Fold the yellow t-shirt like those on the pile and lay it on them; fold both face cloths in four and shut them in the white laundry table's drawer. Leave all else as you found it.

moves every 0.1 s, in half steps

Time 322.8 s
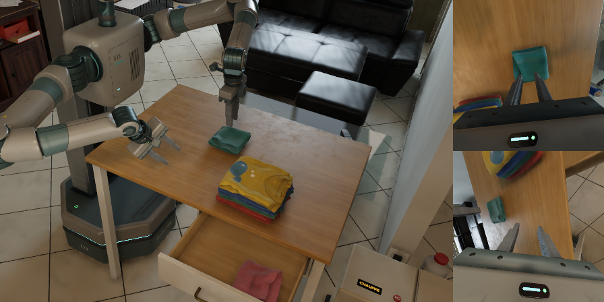C538 R466721520544578544439562451050e357673461 L518714569504600507545492589031e521631644

L537476579477500513500
L540480582479500512505
L542482583479500512500
L544486584479500512500
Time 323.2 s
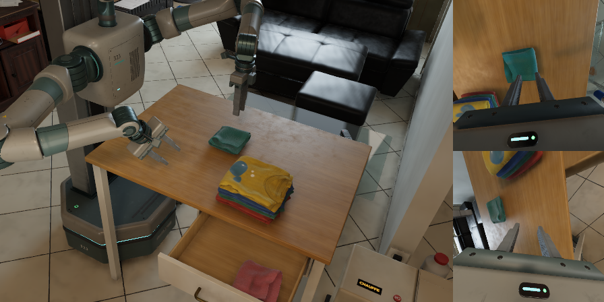C538 R466721520544578544439562451050e357673461 L525711581498600495545506589036e527633666

L546488585481500511500
L542492583482500510500e505532620
L541494576484500509500e501532607
L532496563487500506503e497526584
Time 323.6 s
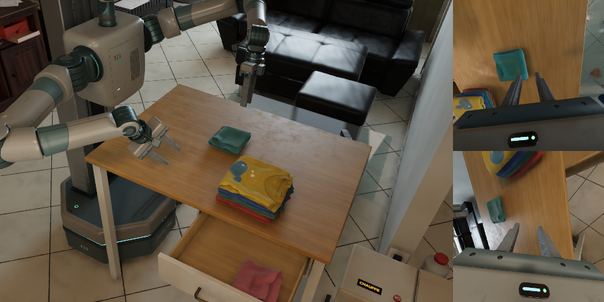C538 R466721520544578544439562451050e357673461 L531710594492599485544517588036e528638686

L525496546491500504500e498522560
L517496527e498512536
L509496516497500502500e499506516
hold
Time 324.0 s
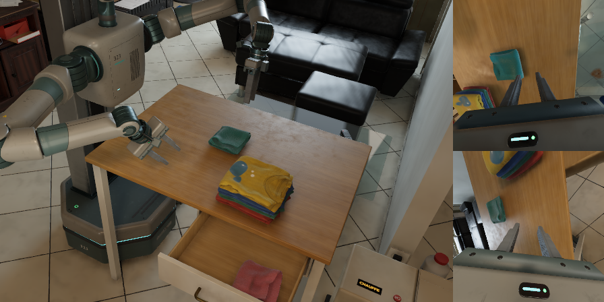C538 R466721520544578544439562451050e357673461 L534710598490598481544521587039e528641695

hold
hold
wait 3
R503496505498500501500 L501498504
R507494510497500502500 L502496511499502498500
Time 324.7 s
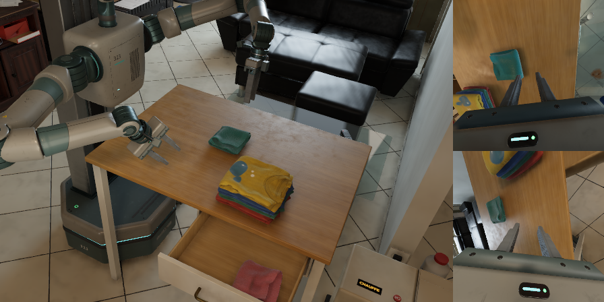C538 R466721520544579544438562451050e357673461 L534710599490598481544521587039e527641695

R515490519493498505500 L508496522497504499500
R522486528492498506500 L514494534497506499500
R529484538487496506500 L521492544496508501500
R536482545484494509500 L525490551494512499500
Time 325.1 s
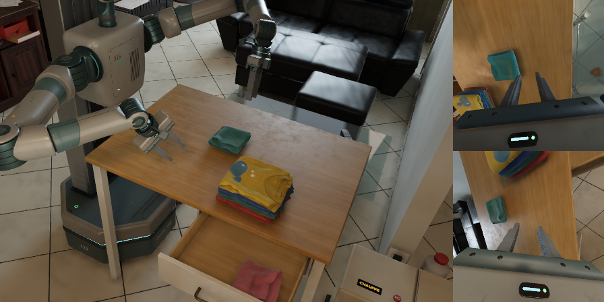C538 R470719524540582541437557447050e365672460 L537709603490597480547522585039e527642699

R543478555481494511500 L528490558493514500500
R550476562479494512500 L530490564492516498500
R557476568477494513500e656450519 L532490568492516498500
R563480571477492513500e661444530 L533490569492516498500
